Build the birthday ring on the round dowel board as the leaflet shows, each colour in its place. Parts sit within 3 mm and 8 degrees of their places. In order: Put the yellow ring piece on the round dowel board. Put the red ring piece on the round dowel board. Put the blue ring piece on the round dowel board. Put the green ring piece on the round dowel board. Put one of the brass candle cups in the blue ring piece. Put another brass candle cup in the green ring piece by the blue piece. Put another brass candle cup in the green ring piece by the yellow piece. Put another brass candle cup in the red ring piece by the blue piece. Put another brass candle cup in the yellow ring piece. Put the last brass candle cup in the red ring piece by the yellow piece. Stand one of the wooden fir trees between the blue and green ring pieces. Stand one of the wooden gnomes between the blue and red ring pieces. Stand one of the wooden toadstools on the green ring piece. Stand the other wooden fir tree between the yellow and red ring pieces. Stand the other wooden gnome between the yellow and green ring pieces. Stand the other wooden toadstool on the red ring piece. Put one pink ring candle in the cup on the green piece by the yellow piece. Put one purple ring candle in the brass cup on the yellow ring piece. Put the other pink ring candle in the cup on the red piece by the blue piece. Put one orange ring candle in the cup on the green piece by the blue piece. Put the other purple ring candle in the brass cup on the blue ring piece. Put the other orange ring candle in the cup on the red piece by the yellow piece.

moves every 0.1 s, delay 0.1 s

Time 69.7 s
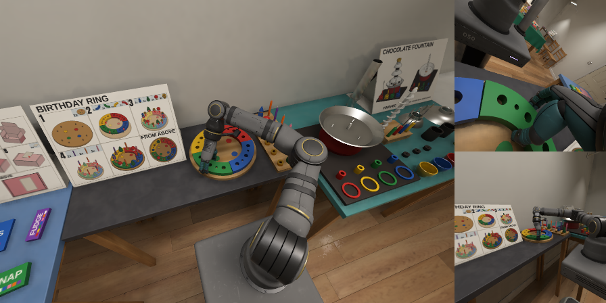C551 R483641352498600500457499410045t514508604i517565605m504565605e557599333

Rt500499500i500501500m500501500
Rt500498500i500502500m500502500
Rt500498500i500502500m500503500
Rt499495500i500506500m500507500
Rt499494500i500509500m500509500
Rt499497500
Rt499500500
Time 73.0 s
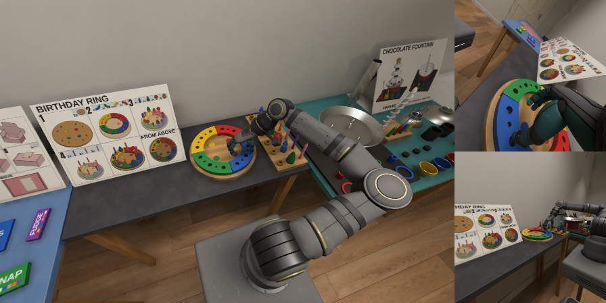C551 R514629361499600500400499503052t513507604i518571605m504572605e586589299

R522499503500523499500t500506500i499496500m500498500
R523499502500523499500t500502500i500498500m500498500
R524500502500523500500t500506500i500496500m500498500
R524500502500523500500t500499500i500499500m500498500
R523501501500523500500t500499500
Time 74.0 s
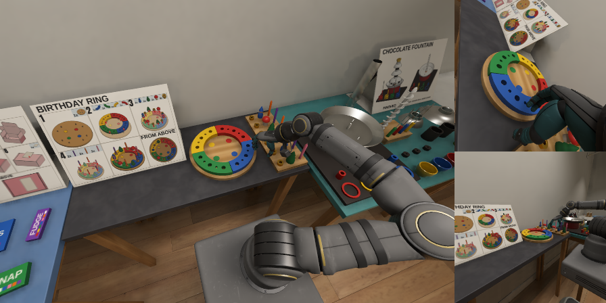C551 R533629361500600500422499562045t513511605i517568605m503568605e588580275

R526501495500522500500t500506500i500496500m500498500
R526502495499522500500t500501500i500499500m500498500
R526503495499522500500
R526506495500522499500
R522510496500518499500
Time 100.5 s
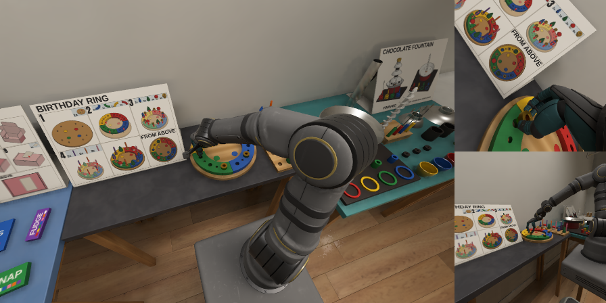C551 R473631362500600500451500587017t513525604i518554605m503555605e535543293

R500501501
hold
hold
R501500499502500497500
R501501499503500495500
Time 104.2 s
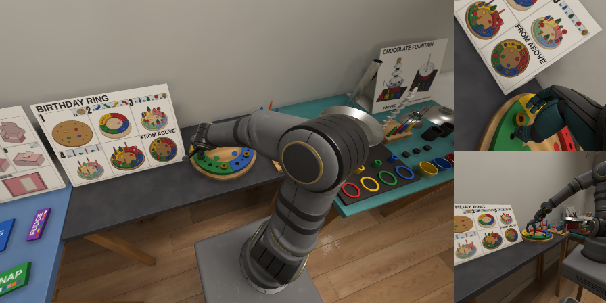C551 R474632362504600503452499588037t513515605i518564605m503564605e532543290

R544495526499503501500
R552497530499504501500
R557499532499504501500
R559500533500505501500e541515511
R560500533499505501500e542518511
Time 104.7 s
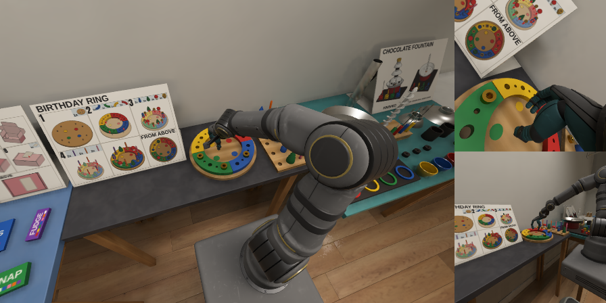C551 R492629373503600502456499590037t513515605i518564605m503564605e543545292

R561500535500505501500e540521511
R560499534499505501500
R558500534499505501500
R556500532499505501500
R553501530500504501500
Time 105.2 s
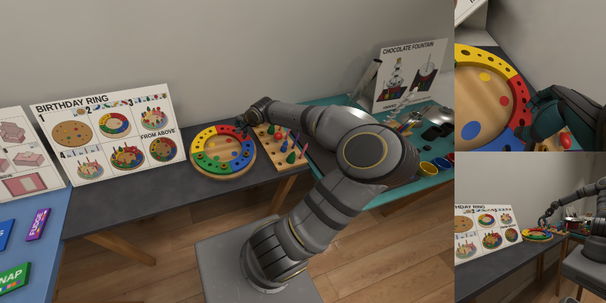C551 R517629387501600501462500593037t513514605i518564605m503564605e560554297

R548504526500504500500
R540508522500503500500
R527517515500502500500e513517510
R515524508e509514509
R506525503e505510507
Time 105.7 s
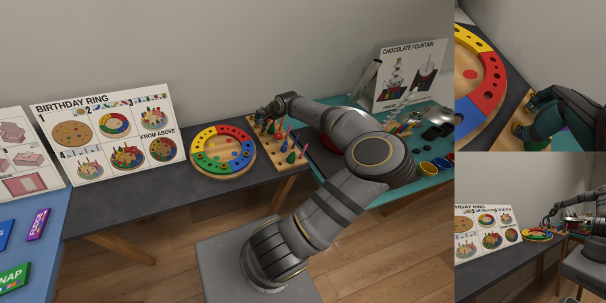C551 R536631398500600500467500594037t513514605i518564605m503564605e569563302

R502522501
R501516501
R501512500
R500507500
R500504500
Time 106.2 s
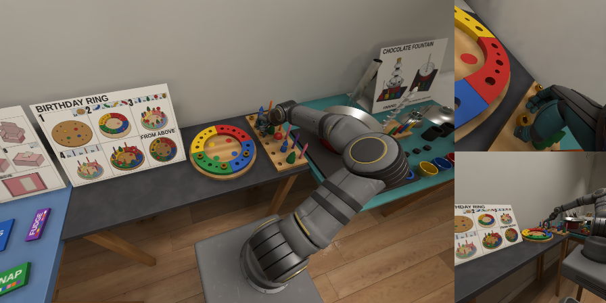C551 R538640398500600500467500594037t513514605i518564605m503564605e570566304

hold
Rt500504500i500498500m500497500
Rt500506500i500496500m500495500
Rt500506500i500496500m500495500
Rt500505500i500496500m500495500
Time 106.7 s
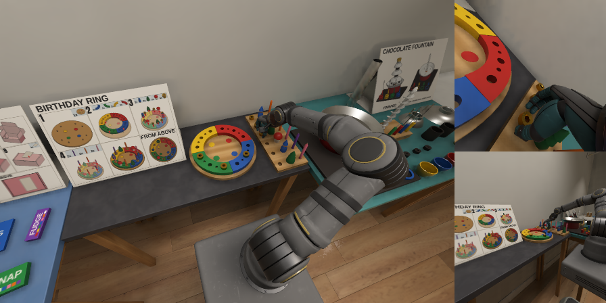C551 R538641398500600500467500594034t513516605i518563605m503563605e570566304

Rt500505500i500496500m500494500
Rt499505500i500496500m500495500
Rt499505500i500496500m500494500
Rt500500499i500496500m500499499
Ri500496500
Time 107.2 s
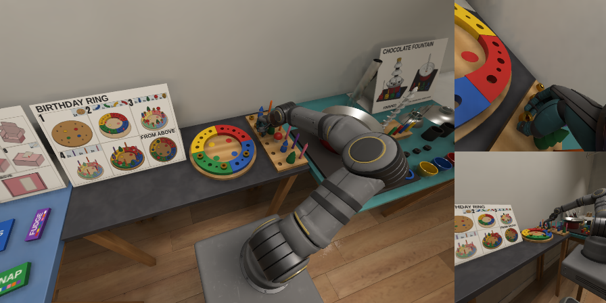C551 R538641398500600500467500594020t513523605i518556605m503555606e570566304

Ri500496500
Ri500496500
Rt499500500
Rt500504499i500499499
Rt500507499i500498499m500499500
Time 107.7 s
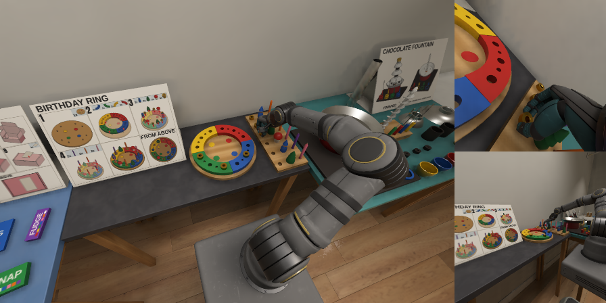C551 R538641398500600500467500594019t513522604i518552605m503555605e570566304

R500499500t501507499
R500496500i500497499m501498500
R500492500t501507499i499495499m501497499
R500488500t501508498i499494498
R500486500
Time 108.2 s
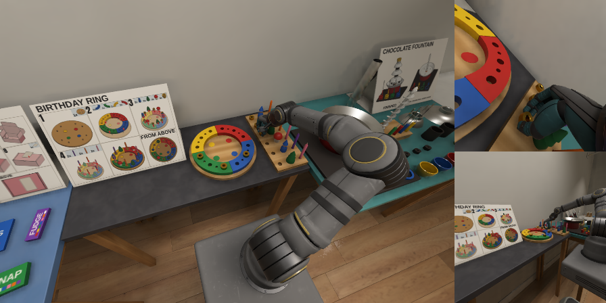C551 R538640398500600500467500595017t513524604i518552605m504555605e570566304

R500481500t501509498i500494498m500496499
R499478500
R493476498500499500500
R484478496500498500500
R471485491500497500500
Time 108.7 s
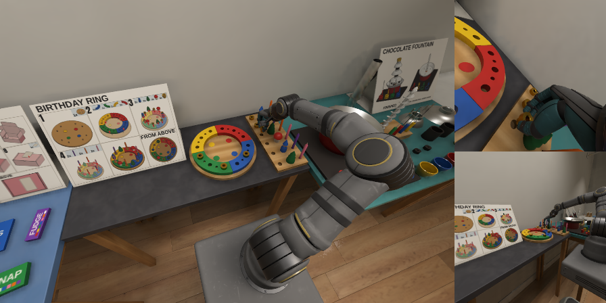C551 R538632398500600500467500594016t513524604i518551605m504554605e570564302

R462492487500496500500
R459497485500495500500e488488499
R461499486500495500500e489491500
R468503489
R475506491499497500500
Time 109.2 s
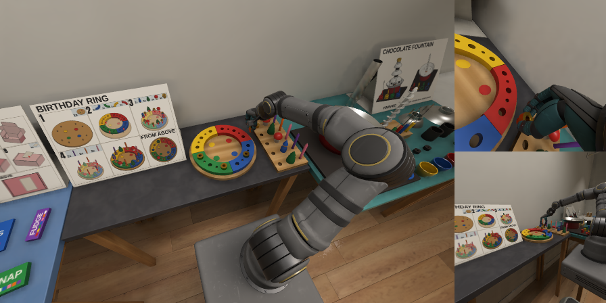C551 R523628393500600501462500592016t513524604i518551605m504554605e565559301

R485509494
R493509497
hold
R499503500
hold
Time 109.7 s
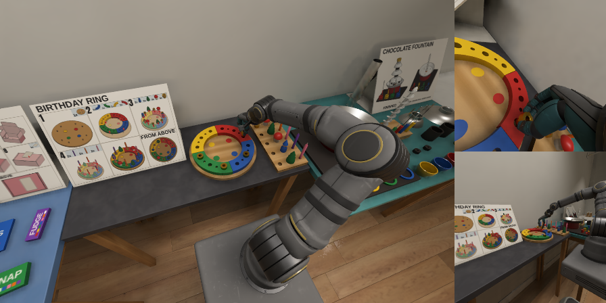C551 R517631390500600500459500591016t513524604i518551605m504554605e562557302

hold
hold
R499501500502500497500
R498502499504500495500
R498503499504500495500
R499503499
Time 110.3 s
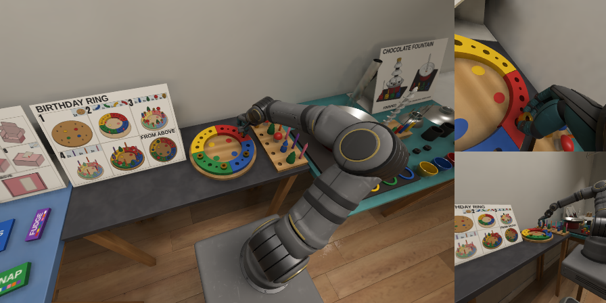C551 R516632390503600502459500591016t513524604i518551605m504554605e560556301

R500503500
R500504500
R500505500
R501506500
R501507500
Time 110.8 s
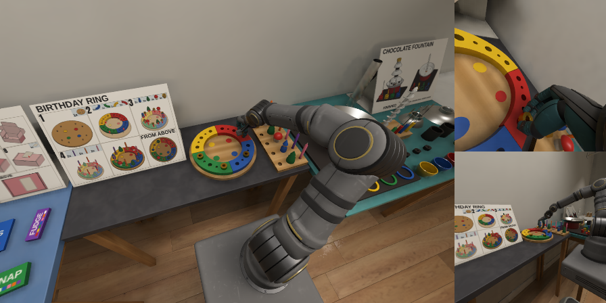C551 R516634390505600504459499591016t513524604i518551605m504554605e558554301

R500507500
Ri500495499m500495498
R500502500
hold
R500500500
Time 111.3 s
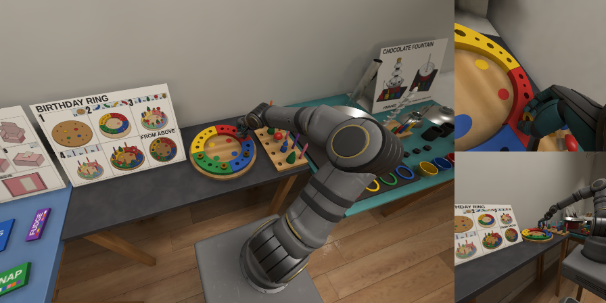C551 R516636390505600504459499591016t513524604i518551605m503554605e557555302

hold
Rt501507498i499496499m500497499
Rt500502500i500499500m500499500
Rt500499500i500501500m500501500
Rt500499500i500501500m500501500
Rt500498500i500502500m500502500
Rt500498500i500503500m500503500
Rt500494500i500507500m500506500
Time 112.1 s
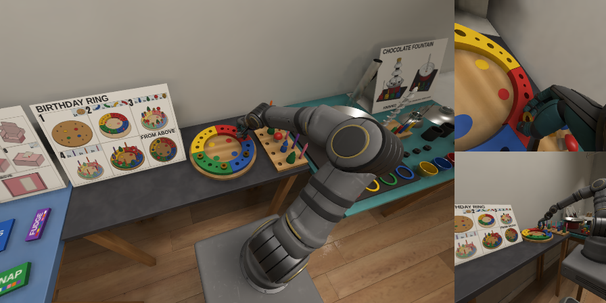C551 R516636390505600504459499591020t513522605i518553606m503556605e557554302

Rt500492500i500511500m500508500
hold
hold
hold
hold
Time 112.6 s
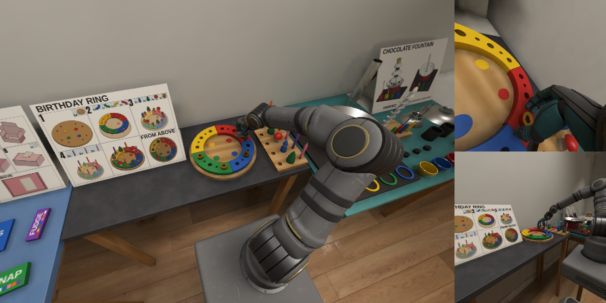C551 R516636390505600504459499591038t513514605i518565606m503565605e557554302

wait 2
R500496500
R501490501
R503483504
R506479508500501500500
R513483518499502501500
R521490527499503502500
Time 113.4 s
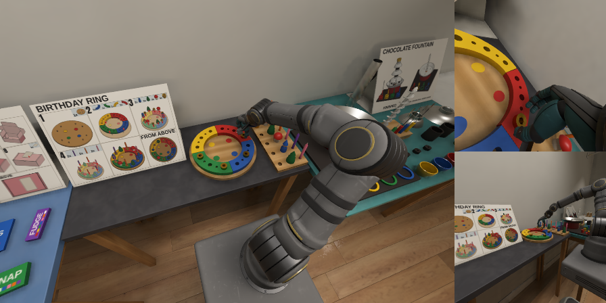C551 R517632391505600504459499591038t513514605i518565606m503565605e558555301

R529497538498504503500e518527522
R534501542498505503500e517531526
R533505541498505503500e513531526
R529510534499504502500e508527523
R520517523500503501500e505521517
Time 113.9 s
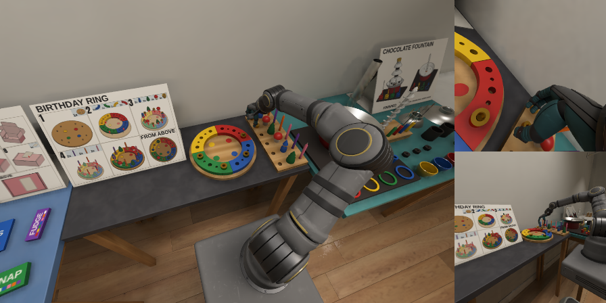C551 R528630405501600501465500594038t513514605i518565606m503565605e565565310

R512522513
R506523505500501500500
R502520502
R501517501
R500513501
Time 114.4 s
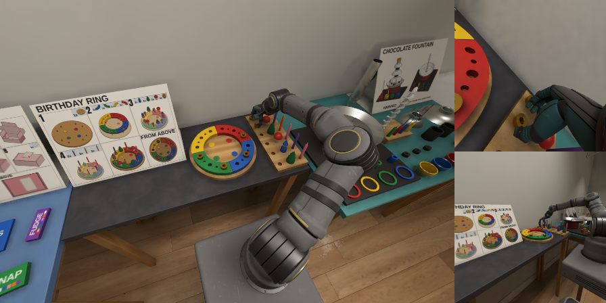C551 R534638412500600500467500595038t513514605i518565606m503565605e566572315

R500508500
hold
hold
Rt500504500i499496500m500497500
Rt500506500i499494500m500495500
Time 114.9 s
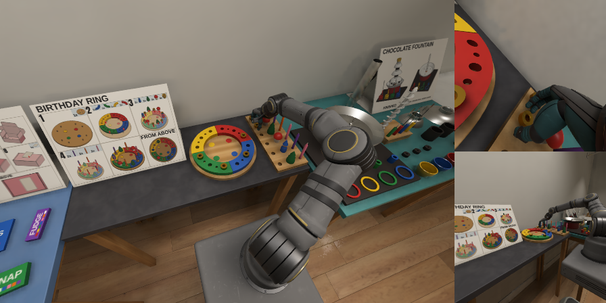C551 R534642412500600500467500595038t513514605i518565606m503565605e566573316

Rt500506500i500494500m500495500
Rt499505500i500494500m500495500
Rt499504500i500494500m500495500
Rt500504500i500494500m500494500
Rt500505500i500494500m500494500
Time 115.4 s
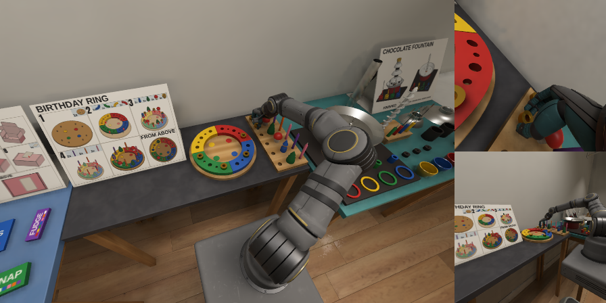C551 R534642412500600500467500595023t513521605i518556606m503558605e566573316

Rt500500499i500497500m500494500
Rt500503499i500497499m500499499
Rt501509498i500494498m500498499
Rt501514497i500492497m500497498
hold
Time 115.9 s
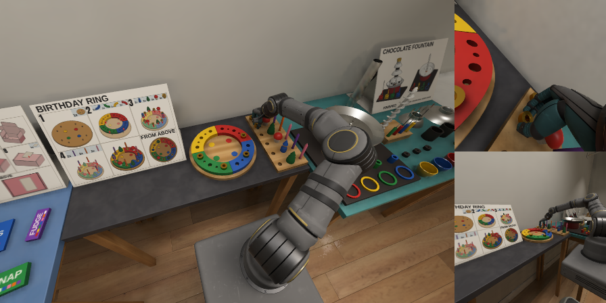C551 R534642412500600500467500595018t513522604i518553606m503554606e566573316

Ri499491497m501495498
Rt501513496
R500499500
R500495500m500495498
R500491500
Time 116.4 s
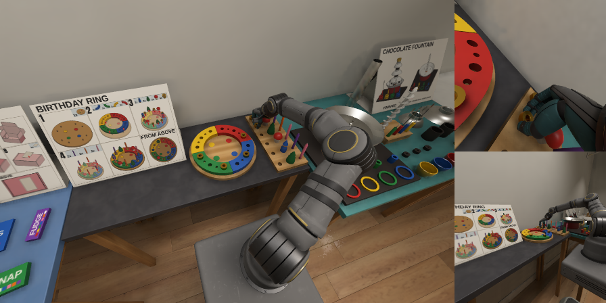C551 R534642412500600500467500595017t513524604i518552605m504554605e566573316

R500487500t501514496i499491497
R501485500
R500481500
R498477499
R491475497
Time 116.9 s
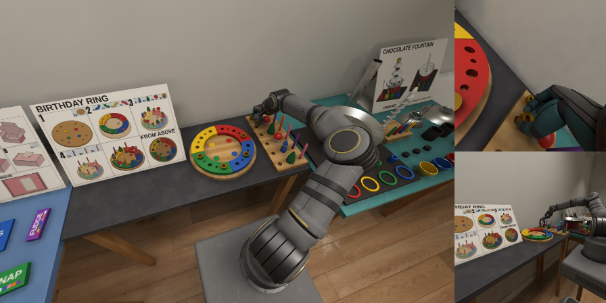C551 R534637412500600500468500595017t513524604i517552605m503554605e566571314

R483476493
R470484489
R460492485e486483495
R450497482e481482497
R444499479e477480497
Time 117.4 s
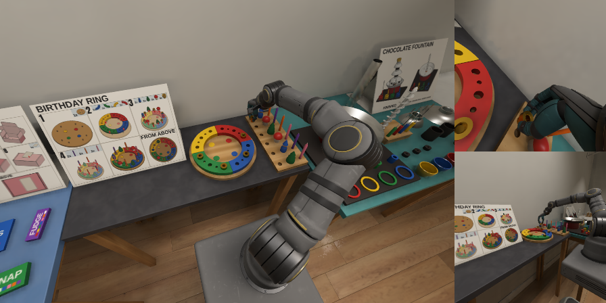C551 R527628409500600500467500595017t513524604i517552605m503554605e562565312

R440499477e471479497
R439500477e469481498
R439500478
R440500479
R443500480
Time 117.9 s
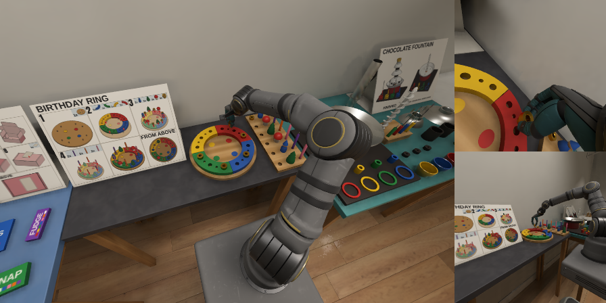C551 R501628399501600500468500595016t513524604i517552605m503554605e550557311

R447500481
R453499483
R459499484e480498503
R467502487
R474506490
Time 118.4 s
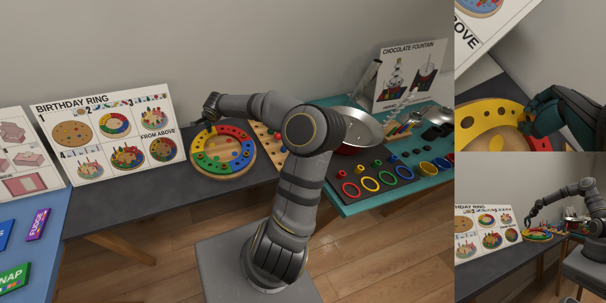C551 R480628391501600500468500595016t513524604i517552605m503554605e538553312

R484509495
R492510498
R497507500
hold
hold
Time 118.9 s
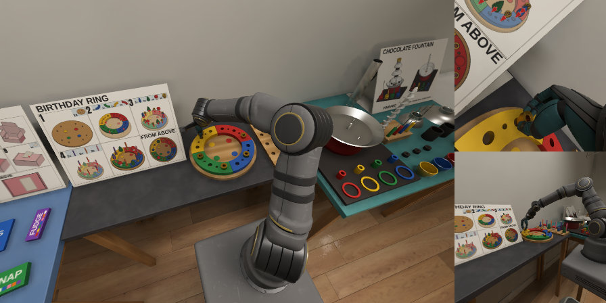C551 R471632388500600500468500595016t513524604i517552605m503554605e534554314

hold
hold
hold
R501499500
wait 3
R500501500501500499500
R500502500
R500503500501500499500
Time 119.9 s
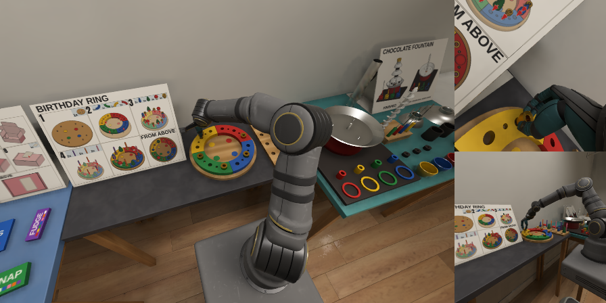C551 R471632388501600500467500595016t513524604i517552605m503554605e534554314

R500504501
R500505500
R499506500
R500506499
R501506500
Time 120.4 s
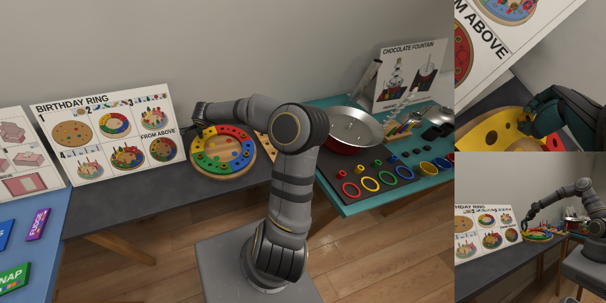C551 R471634388501600501467499595016t513524604i517552605m503554605e533554314

R501507500
R501507500
hold
hold
hold
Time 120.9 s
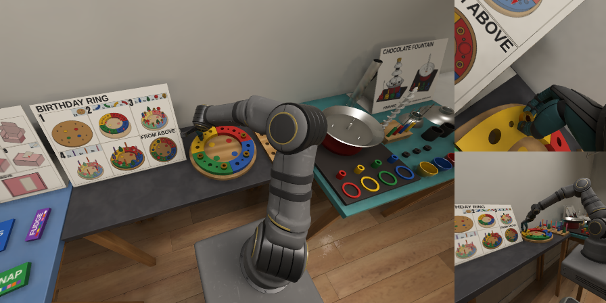C551 R471637388501600501467500595016t513524604i517552605m503554605e532555315

Rt501510497i500493498m500496498
Rt500503499i500498499m500499499
Rt500499500i500501500m500501500
Rt500499500i500502500m500501500
Rt500498500i500502500m500502500
Rt500498500i500503500m500502500
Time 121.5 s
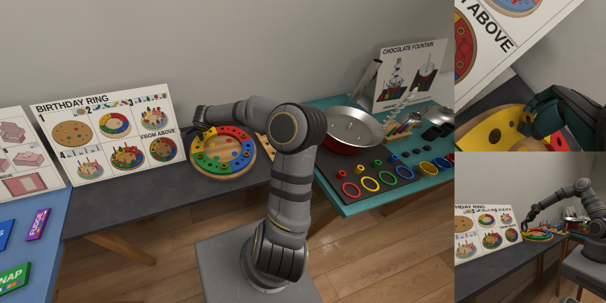C551 R471637388501600501467499595020t512522604i518554605m503555605e532555315

Rt500494500i500508500m500506500
Rt500490500i500512500m500509500
R500500501t501490500i500512500m500507500
Rt500495500i500509500
Rt500499500i500502500
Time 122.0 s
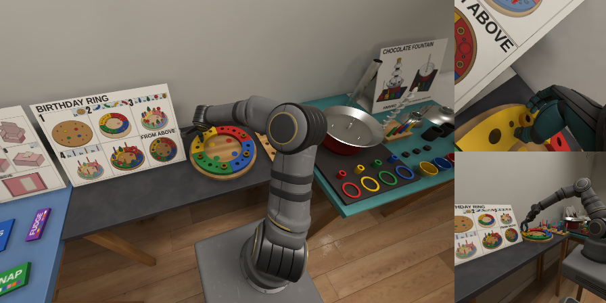C551 R471637388501600501467500595040t513513604i518566605m503564605e532555315

Rt500501500i500498500
Ri500496500
Ri500499500
Rt500506500i500498500m500499500
Rt501511499i500495499m500497499
Rt501512498i500494499
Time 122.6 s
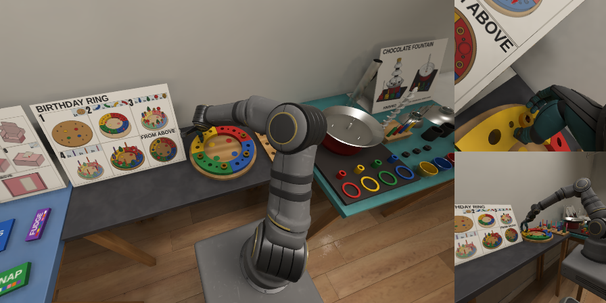C551 R471637388501600501467500595039t513513604i518565605m503564605e532555315

Rt500497500i500501500m500501500
hold
R501496500
R501490501
R503483502
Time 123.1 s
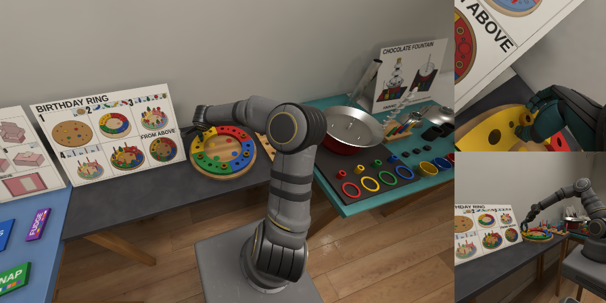C551 R471637388501600501467500595036t513515604i518564605m503564605e532555315

R507479504
R517482510
R527489517e518503501
R539495525e523508505
R546498529e527511507
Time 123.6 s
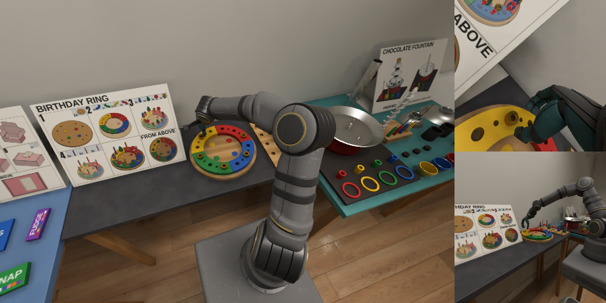C551 R475630390502600501467499595038t513514604i518565605m503564605e536554313

R551499532
R553499533
R554499535500500501500
R555499535
R556500535
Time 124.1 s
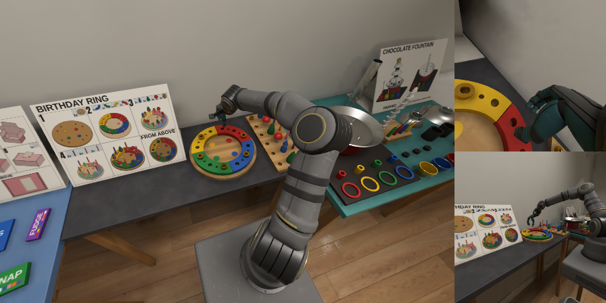C551 R494629403501600501467500595038t513514604i518565605m503564605e547560317

R555500534500500500500e524529513
R552500532
R548501530
R542505526500500500500
R534510521
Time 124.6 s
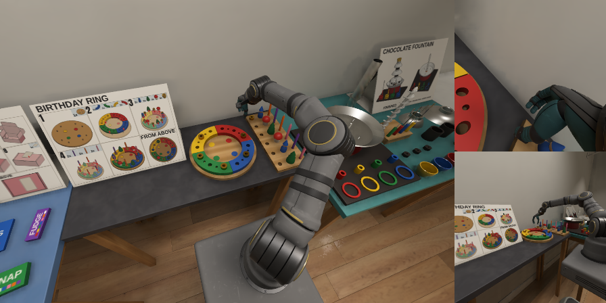C551 R517629417500600500467500594038t513514604i518565605m503564605e557571322

R523518515
R513523509
R506523505
R503519502
R501515500
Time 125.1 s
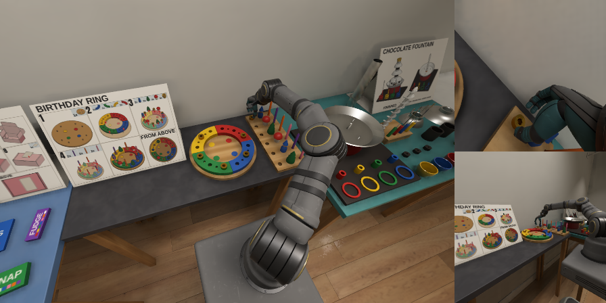C551 R529636425500600500467500594038t513514604i518565605m503564605e558579326

R500512500
R500507500
R500504500
hold
Rt500503500i500498500m500498500
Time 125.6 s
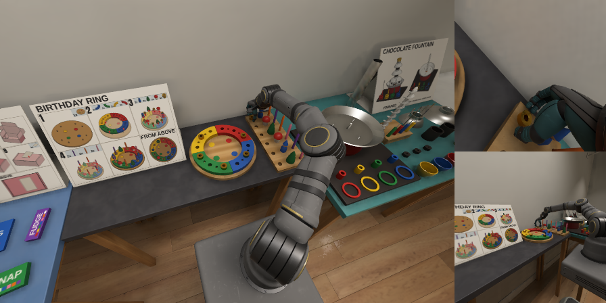C551 R529641425500600500467500594038t513514604i518565605m503564605e559581326

Rt500505500i500496500m500495500
R500499500i500496500
Rt500504500i500496500m500495500
Rt500504500i500496500m500495500
Ri500496500
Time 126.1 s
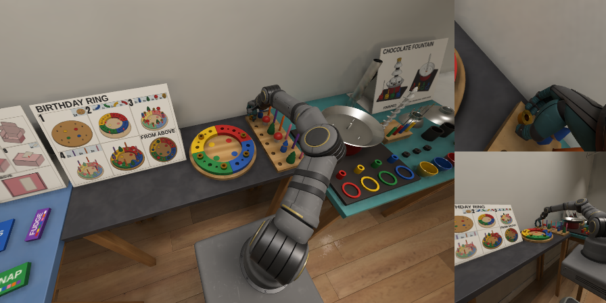C551 R529641425500600500467500594029t513519604i518560605m503559605e559581326

Rt500503500i500496500m500495500
Rt500504500i500496500m500495500
Ri500496500m500495500
Rt500499500i500496500m500501500
Rt500503499i500499499m500499499
